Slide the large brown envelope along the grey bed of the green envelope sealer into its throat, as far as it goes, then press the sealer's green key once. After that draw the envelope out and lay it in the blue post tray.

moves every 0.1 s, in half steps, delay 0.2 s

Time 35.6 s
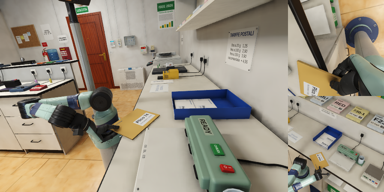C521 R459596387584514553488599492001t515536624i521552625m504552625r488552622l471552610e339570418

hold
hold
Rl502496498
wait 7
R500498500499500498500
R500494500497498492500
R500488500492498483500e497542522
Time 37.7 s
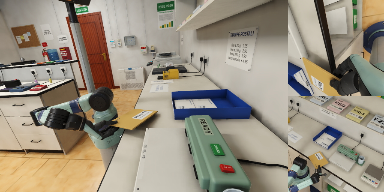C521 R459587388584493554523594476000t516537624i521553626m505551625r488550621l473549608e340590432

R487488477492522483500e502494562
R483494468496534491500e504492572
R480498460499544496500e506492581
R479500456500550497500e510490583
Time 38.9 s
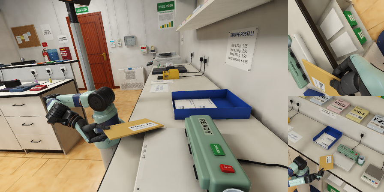C521 R454585371600494502506592462000t516537624i521553626m505551625r488550621l473549608e341579458

R501492479524532535500e524324472
R503494478525530533500e536324465
R503498478525528533500e549330458
R505502476527528532500e558336451
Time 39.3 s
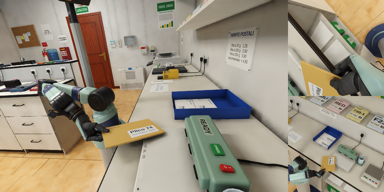C521 R454585367598513485483595474000t516538624i522553626m504552625r488551621l473550609e342553456

R506504475529528531500t502535481i497476488e568346444
R508508474527530529500e575356440
R510508470525532523500l502498499
R511508464519536518500
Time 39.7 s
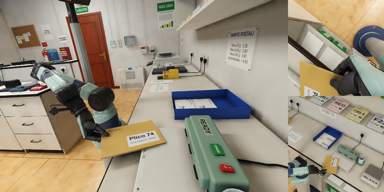C521 R454586363591533474464593492000t516538624i522554626m504552625r488551621l472551609e350527449

R510506467514536512500
R508504471509532508500e578414481
R507502480504522505500e563436490
Re544458495
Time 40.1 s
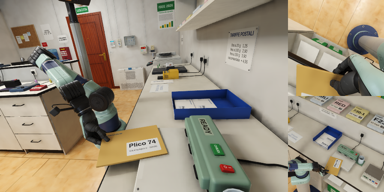C521 R455588357582543462457590508001t516537624i522554626m504552626r488552622l472554610e362509441

hold
Rt502536481m500493496l503495498
hold
hold
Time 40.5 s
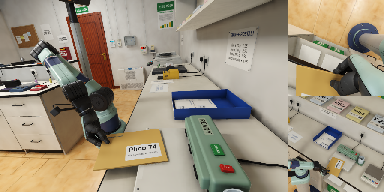C521 R456588355579543457457590511001t515537624i522554626m504552626r488552622l472554610e369502440

R507502502504506505500
R518502504504510505500e549458498
R538500507504518505500e587432499
R554500509502524503500e620414502
R566502510502528503500e638412500
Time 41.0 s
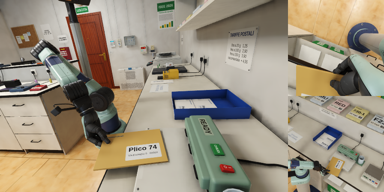C521 R457588355578543455457590512001t515537624i522554626m503552625r488552622l473554610e370500440

R573504510502526503500
R573504507502520503500r500499500l504495497
R572504503504512502500
R568502496504506502500
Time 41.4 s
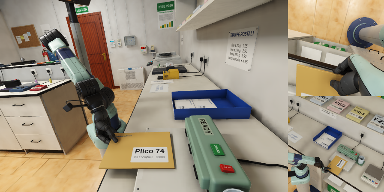C521 R465588356572543445459590518001t515537624i522554626m503552625r488552622l473554610e388488441

R561502494r500497499l503496498
R549502495
R540500497
R530500497
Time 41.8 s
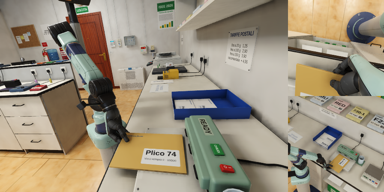C521 R476588356568543441461590520001t516537624i522554626m503552625r488552622l473555609e402482437

R523500497
R516502498
R512500499
hold
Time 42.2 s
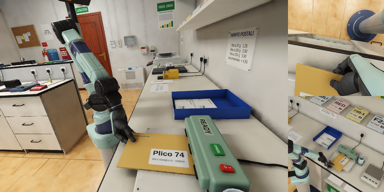C521 R481588355568543441461590520001t516537624i522554626m503552626r487552622l474555609e408480435

Rt501535482l502496498
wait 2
R506500498e521494501
R506500495502496503500e522494499
R506500491502494503500e521494494
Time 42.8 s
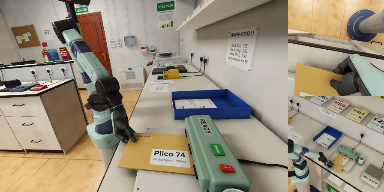C521 R482588355568543441461590521000t516538624i522554626m503552626r487552622l474556609e409480435

R506500485502492503500e515496486
R505500484502490503500t500534482r501496498l501496498e514496482
R505500484502490503500e513496480
R505500486e511498484
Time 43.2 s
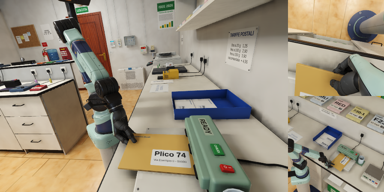C521 R482588354570543443460590519000t516538624i522554626m503552626r487552622l474556609e410479435

R504500489
hold
hold
hold
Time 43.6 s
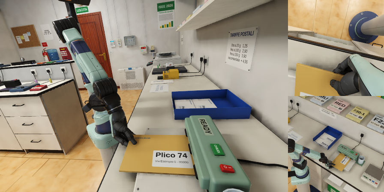C521 R482588352572543445459590518000t516538624i522554626m503552626r488552622l473556609e411479433

hold
R504500499504498505500t499518493i498487495m501496498r500498499l501498499
Rt501500500i500499500m500499500r500499500l500500499
Rt500498500i500502500m500502500r500502500l500502500
Rt500496500i500504500m500504500r500504500l500503500
Rt499491500i500510499m500516501r500512500l500508501
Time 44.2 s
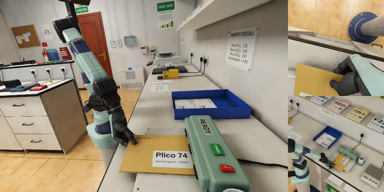C521 R482588352571544446459589518004t516536624i522556627m503553626r487552622l473557608e411479432

R502500499t499487500i500515499m500513499r500516500l499514501
Rt499494500i499509498r500511499l499511500
Ri499502499m501505499r500504499l499505500
Rm501506501
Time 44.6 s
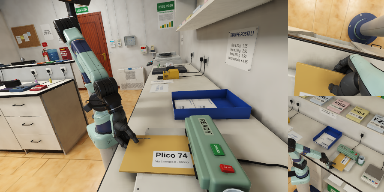C521 R483588352571545446458589519026t515525624i522568626m503563625r487566622l473568609e412479432

Rm501507501l500499500
Rm501508501
hold
Rm500508502
R496504501502498499500m500508502
R496502501506500498500m500509502
R494500499513500498500
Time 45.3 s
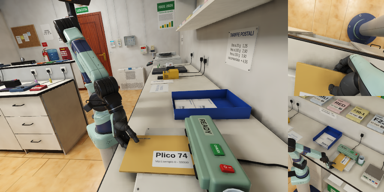C521 R483588351571546447457588520026t515526624i521568625m504565625r487568621l473570609e412479432

R491500502515500496500e492502493
R484500502513500498500e490502500
R471498505509500498500e476506508
R454496505e455512517
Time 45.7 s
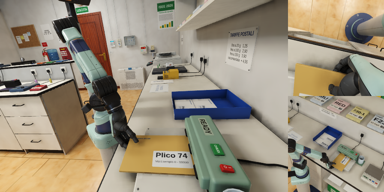C521 R482587352571549450458587525027t515526624i521568625m505568625r487568621l473570609e411479431

R446484508e435518527
R445464507e423526541
R466440501501498502500m499501500
R499420488502496503500m500495499
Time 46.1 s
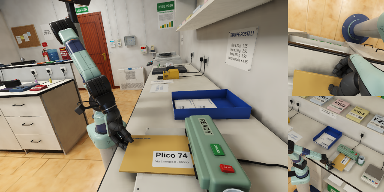C521 R477587352572550451459587528029t515526624i521568625m504572626r487568621l473570609e406480433

R538412474505490506500m500494499
R576416458506486511500
R601424448507482512500
R615432443508480514500e674460468
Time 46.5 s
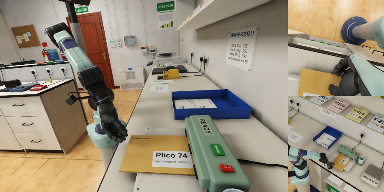C521 R476575351572552454456585528027t515526624i521568625m504569626r487568621l473570609e400482436

R616440442510482513500
R613452444510482510500e748486510
R607462446510484507500e742508505
R612472443512482506500
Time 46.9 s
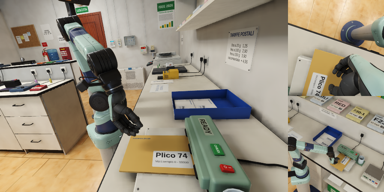C521 R490566344572559463448581528027t515526624i521568625m504568625r487568621l473570609e421477432

R620480437516480505500
R629486435519480505500
R629490435522480506500e678582417
R611494444519484505500
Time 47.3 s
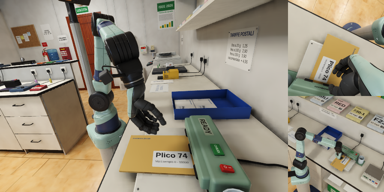C521 R508560335572564473442576528027t515526624i521568625m504568625r487568621l473570609e458480431

R586496455515486504500
R554498472e559544458
hold
hold
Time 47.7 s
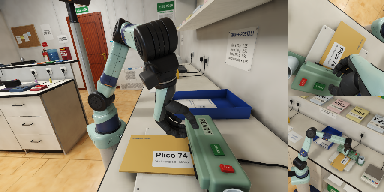C521 R526559326571569487436571530027t515526624i521568625m504568625r487568621l473570609e482492419

hold
hold
hold
R512502499
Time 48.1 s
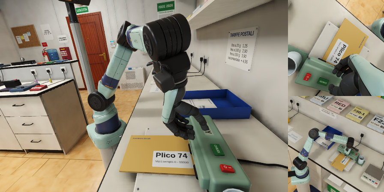C521 R529559325571569490436571530027t515526624i521568625m504568625r487568621l473570609e486495416

R525506496
R548514494
R566520490e550542487
R573526490e556548485
R570528490
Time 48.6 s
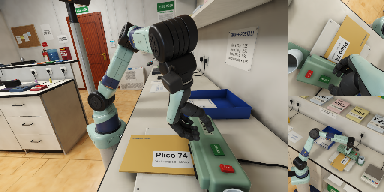C521 R533560324571569490436571530027t515526624i521568625m504568625r487568621l473570609e488496415

R551530494
R531530494
R513528498
R506520498
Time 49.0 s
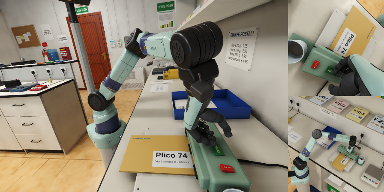C521 R544564323571569490436570530027t515526624i521568625m504568625r487568621l473570609e496503413

R503508500
R500494500
R490476503
R474460505
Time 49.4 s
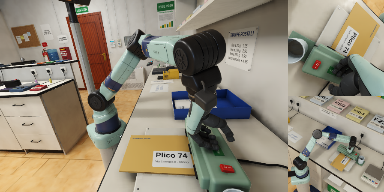C521 R545567322571569490436570530027t515526624i521568625m504568625r487568621l473570609e497505413

R442458506499496498500
R410466510498492497500e453452523
R381486512495484494500e438444527
R365504514493476490500e427440526
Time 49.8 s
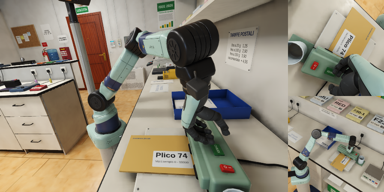C521 R540561323572569490436571529027t515526624i521568625m504568625r487568621l473570609e495503414

R357518513490470487500
R354524513490464483500
R354526513490462483500
R353528511488462481500e421458495
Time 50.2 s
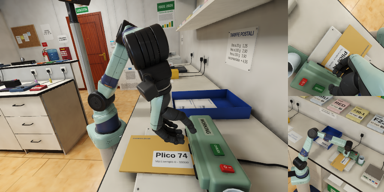C521 R517562326577563498438577516027t515526624i521568625m504568625r487568621l473570609e482492418

R354528513488462484500e439470489
R353530511487462482500e454482482
R358536512490466483500e481496472
R364546513492472483500e496506458
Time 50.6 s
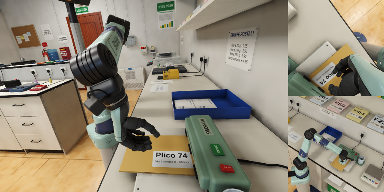C521 R497565328582556509443582501027t515526624i521568625m504568625r487568621l473570609e473487418

R381562512495482486500e516520445
R400576513499490488500e528530438
R429584509e539540435
R455582507501498494500e551548439
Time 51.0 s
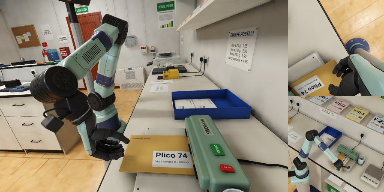C521 R476573330585549519452587490027t515526624i521568625m504568625r487568621l473570609e471487412

R477568503e547542452
R491552502
R497530500
hold
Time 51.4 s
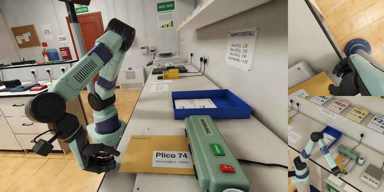C521 R469586331586546521455589489027t515526624i521568625m504568625r487568621l473570609e479495401

hold
hold
R500500500
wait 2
R506500501
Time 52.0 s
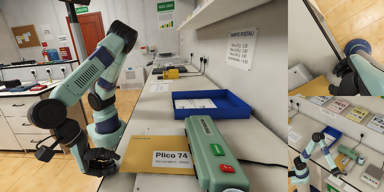C521 R469587331586547521455588489027t515526624i521568625m504567625r487568621l473570609e480496400

R513500500
R527502502
R538502501
R547502502
R548502501
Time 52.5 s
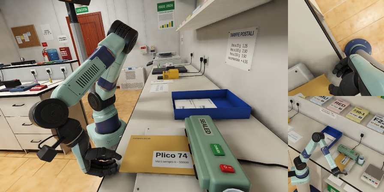C521 R470587331586547521455588489027t515526624i521568625m504567625r487568621l473570609e480496401

R541502501
R533502500
Rm500502500
R511502502
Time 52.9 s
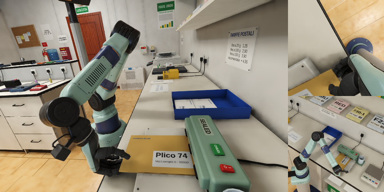C521 R478588331586547521454588489026t515526624i521568625m504566625r487568621l473570609e483496404

hold
Rm500503501
hold
hold
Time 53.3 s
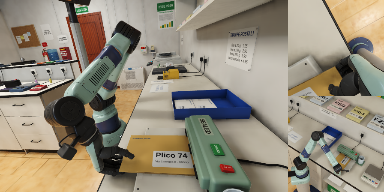C521 R480588331586547521454588489026t515526624i521568625m504566625r487568621l473570609e483496405

Rt500503500i500496500m500496500r500495500l500495500
hold
Rt500503500i500496500m500496500r500495500l500495500
Rt500503500i500496500m500496500r500495500l500495500
Ri500496500m500496500r500495500l500495500
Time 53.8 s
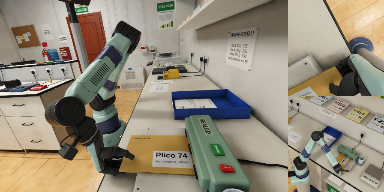C521 R480588331586547521454588489020t515528624i521564625m504563625r487563621l473566609e483496405

Rt500503500i500496500m500495500r500495500l500495500
Rt500503500i500496500m500495500r500495500l500495500
Rt500503500i500496500m500495500r500495500l500495500
Rt500503500i500496500m500495500r500500499l500495500
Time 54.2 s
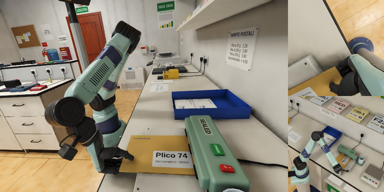C521 R480588331586547521455588489012t515531624i521559625m504558625r487558622l472560609e483496404

Rt500504500i500496500m500495500r500501499l500496500
Rt500499500i500495500m500500499
Rt500506499i500497499m500498499l500497500
Rt502520493i499490496m500494497r501498500
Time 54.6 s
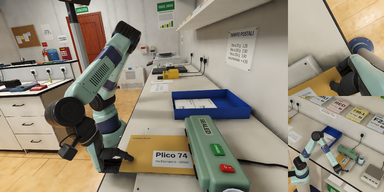C521 R480588331586547521455588489006t515534624i521555626m504554626r487557621l472554609e483496404

Rt504533485i499485492m501491496r501497499
Rt505535482i499483491m501489494r501496499
Ri498482491m501488494l500498500
Rt504533483
Rr500496498l501497499
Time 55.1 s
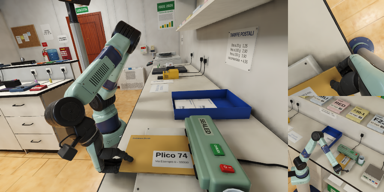C521 R480588331586546521455589489001t515537623i521554624m505553625r488556621l472552609e483496404

hold
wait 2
Rl502498499
hold
hold
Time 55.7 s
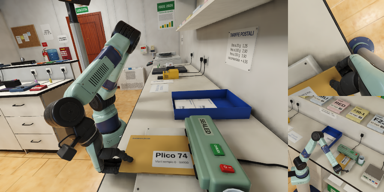C521 R480588331586546521455589489001t517537623i525553624m506553625r488555621l472550609e483496404

R497500500l504498499
R493500500
R480500503
R461500505i494482491l503499499
R442500509
R427500510
R422500519500496503500i496481491l502500499
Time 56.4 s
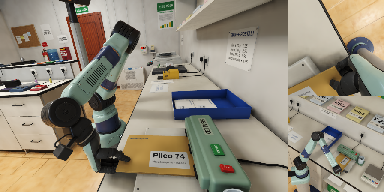C521 R476588332586546521455589489001t517537623i524553624m506553626r488556621l474550609e482496404

R420502530500492500500e468486487
R431502552500484500500i497481491r501496498l501501500
R450502576500474497500i500482492l498503501
R473498593498466494500
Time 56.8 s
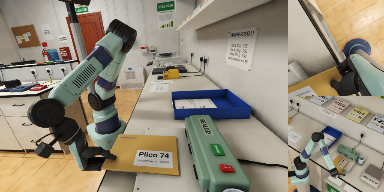C521 R464588335586546522456589488001t516537623i519553624m505553626r488556621l475550608e479495401

R494494598495460486500
R507488592487458477500e471472545
R514482582480458467500e466472538
R520478575477460460500t502531484m500487493r500497499l500499500e469478529
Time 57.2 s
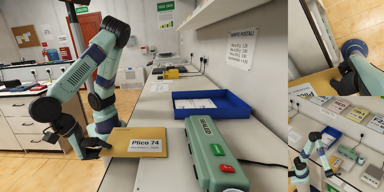C521 R460587351583541538466591478000t517538623i519554625m505553626r488555620l473553609e471489406

R520474573476460455500e471482522
R525474576477458457500i501480491e471482522
R530476580482456463500e487488525
R541482587487456472500e496490538
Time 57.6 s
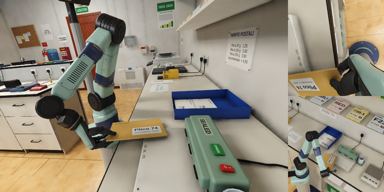C521 R463584362582529550489592463000t518538623i520553625m508552625r488553620l473552609e468486410

R549490591492456483500t501533483i500484492l500499500
R557494595498458491500
R559498594500464497500
R560498590502470499500
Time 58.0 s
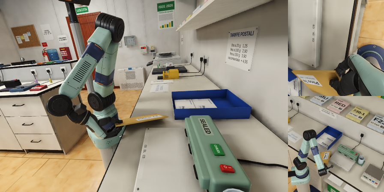C521 R469581376572522566512589457000t518537624i522552625m509552625r488552620l473551609e466484416

R558498584500476500500
R552500571500482500500
R541500557500486500500
R526500538
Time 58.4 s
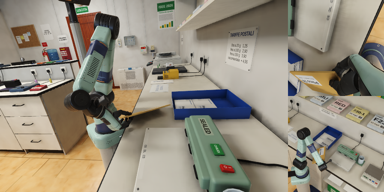C521 R478580392559522577520589460000t518537624i525551624m509552625r488553620l473551609e458480432

hold
R504500509502498499500
Ri495486493m496488493r500498499l500499500
hold
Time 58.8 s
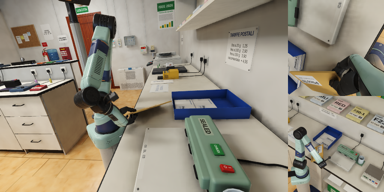C521 R482581397556522580521589460000t518537624i525551624m509552625r488553620l473551609e456479436

Rt502534482r500499500
Rt502533483i500483492m501491496l500499500
R507498502
R515498506498500501500
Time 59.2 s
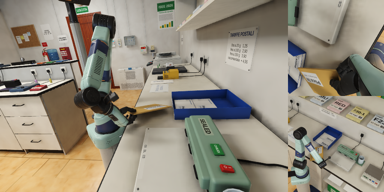C521 R482581397556521580521590461000t517538623i519554625m503550624r488551619l473550609e455479435

R528498514499502506500t501532483i503481491
R541502521498504511500
R545506526503510518500
R538512527509518526500
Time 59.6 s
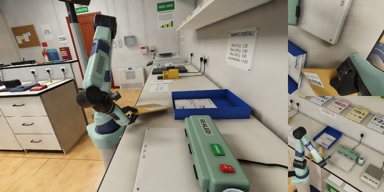C521 R484580398556523579520590460000t517538623i517554625m505550625r488552620l473549609e456480437

R525516526517526532500t500532483i502481491l500499500
R514518525522532539500e581546567
R507520525524534545500
R507520525527534545500t500532483m500489494r500499500l502500500
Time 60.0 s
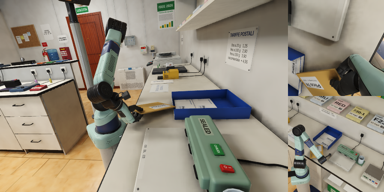C521 R490583402560527575504593464000t517538623i519554625m505551625r488552620l472549609e466484448

R513516528524534542500
R526512531521536531500
R537504532510534517500i500482492r500496498e532554586
R547498532498532501500
